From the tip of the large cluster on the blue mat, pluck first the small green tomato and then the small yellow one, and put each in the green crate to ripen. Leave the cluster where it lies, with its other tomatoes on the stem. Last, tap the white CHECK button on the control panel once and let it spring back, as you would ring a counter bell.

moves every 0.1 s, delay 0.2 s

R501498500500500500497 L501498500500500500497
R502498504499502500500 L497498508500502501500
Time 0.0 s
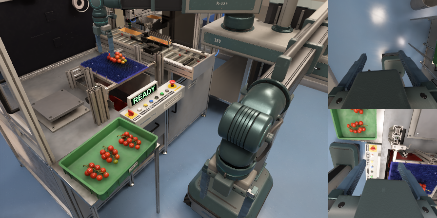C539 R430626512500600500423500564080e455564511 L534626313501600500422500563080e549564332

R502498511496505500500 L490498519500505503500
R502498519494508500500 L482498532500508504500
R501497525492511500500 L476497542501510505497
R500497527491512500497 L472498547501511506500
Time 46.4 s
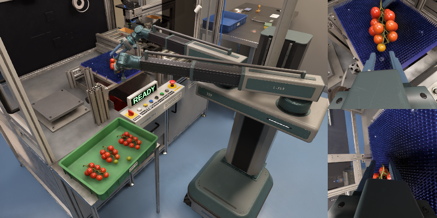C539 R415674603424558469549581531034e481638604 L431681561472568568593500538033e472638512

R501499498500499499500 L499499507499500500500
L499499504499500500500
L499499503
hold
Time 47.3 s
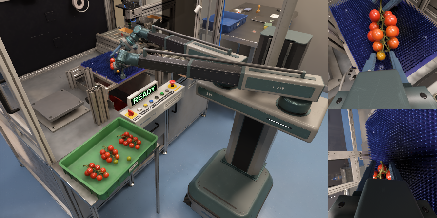C539 R415676601427560467551580532034e480638604 L429682567473570566592500538033e470638518

hold
hold
hold
hold
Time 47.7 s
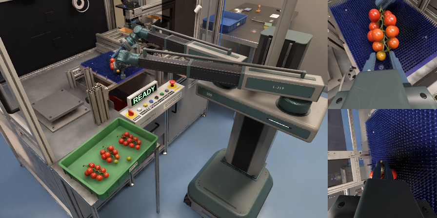C539 R415676601427560467551580532006e480638604 L429682567473570566592500538033e470638518

hold
R501497500500500500497
hold
hold
R501497499500500500507
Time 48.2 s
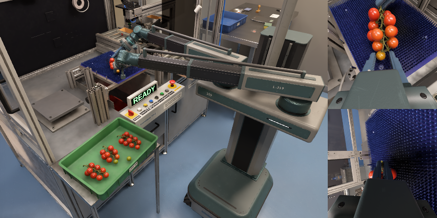C539 R415676601427560467551580532004e480638604 L429682567473570566592500538033e470638518

hold
hold
hold
hold
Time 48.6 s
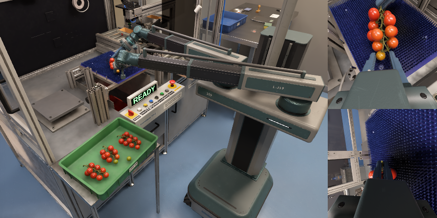C539 R415676601427560467551580532004e480638604 L429682567473570566592500538033e470638518

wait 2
L500498501
L498498501500500500496
L499497501
hold
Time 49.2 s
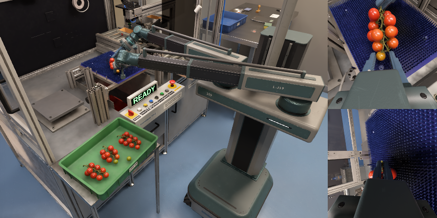C539 R415676601427560467551580532004e480638604 L429682567473570566592500538033e470638518

hold
hold
L501498500500500500496
hold
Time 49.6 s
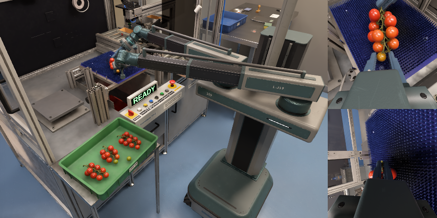C539 R415676601427560467551580532004e480638604 L429682567473570566592500538029e470638518

L501498500500500500496
hold
L501497499500500500496
hold
